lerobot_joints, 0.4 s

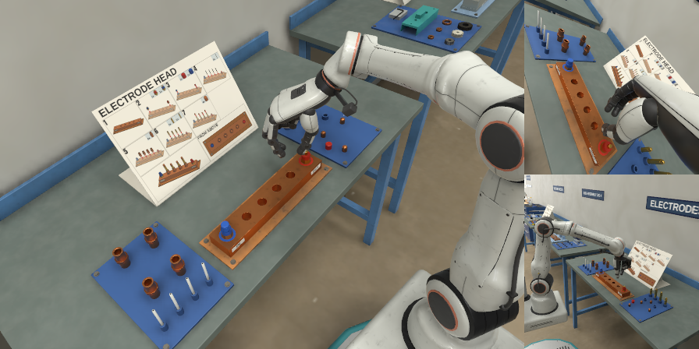R joints 21 2 108 22 68 -101, 571 -51 134, 3 1 -100, 73 68 3, 27, tips 21 42 177, 34 91 178, 9 91 178, -14 57 94, -30 55 85. Torso joints 408. Base. Camera 46 449 826, 54 -41 -73, -66 -75 -7
{"j1.pos": 20.8, "j2.pos": 1.8, "j3.pos": 107.8, "j4.pos": 22.1, "j5.pos": 68.3, "j6.pos": -101.4, "grip.pos": 20, "thumb_x.pos": 21.1, "thumb_y.pos": 42.0, "thumb_z.pos": 176.6, "index_x.pos": 33.5, "index_y.pos": 90.6, "index_z.pos": 177.9, "middle_x.pos": 9.1, "middle_y.pos": 90.9, "middle_z.pos": 177.8, "ring_x.pos": -14.3, "ring_y.pos": 57.2, "ring_z.pos": 93.9, "little_x.pos": -30.1, "little_y.pos": 55.2, "little_z.pos": 84.5, "t1.pos": 407.8, "forward.pos": 0.0, "left.pos": 0.0, "turn_left.pos": 0.0}

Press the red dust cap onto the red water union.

{"j1.pos": 30.1, "j2.pos": 17.0, "j3.pos": 91.1, "j4.pos": 12.6, "j5.pos": 89.2, "j6.pos": -127.4, "grip.pos": 20, "thumb_x.pos": 21.1, "thumb_y.pos": 41.7, "thumb_z.pos": 176.6, "index_x.pos": 33.8, "index_y.pos": 91.1, "index_z.pos": 177.8, "middle_x.pos": 9.1, "middle_y.pos": 91.4, "middle_z.pos": 178.2, "ring_x.pos": -14.4, "ring_y.pos": 57.1, "ring_z.pos": 93.2, "little_x.pos": -29.6, "little_y.pos": 55.3, "little_z.pos": 84.3, "t1.pos": 407.7, "forward.pos": 0.1, "left.pos": -0.2, "turn_left.pos": 0.0}
